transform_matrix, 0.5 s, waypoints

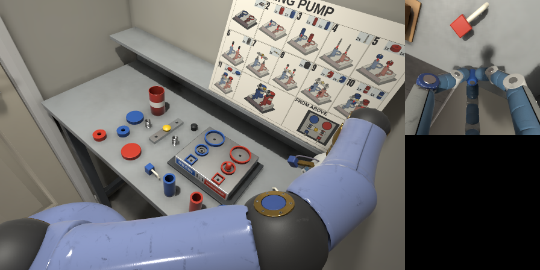R 555 -341 48, 0 0 -100, 99 -11 0, 11, tips 0 -13 146, 11 6 146, -13 7 146. Base. Camera 105 -230 589, 61 32 -73, 54 -84 8
matrix: 0.106 0.994 0.001 0.555 0.994 -0.106 0.001 -0.341 0.001 0.001 -1.000 0.048; gripper: 0.011; thumb: 0.000 -0.013 0.146; index: 0.011 0.006 0.146; middle: -0.013 0.007 0.146
base: 0.000 0.000 0.000

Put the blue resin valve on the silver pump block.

matrix: 0.106 0.994 -0.002 0.548 0.994 -0.106 0.002 -0.280 0.002 -0.002 -1.000 0.098; gripper: 0.000; thumb: 0.000 -0.006 0.142; index: 0.001 0.001 0.140; middle: -0.003 0.002 0.140
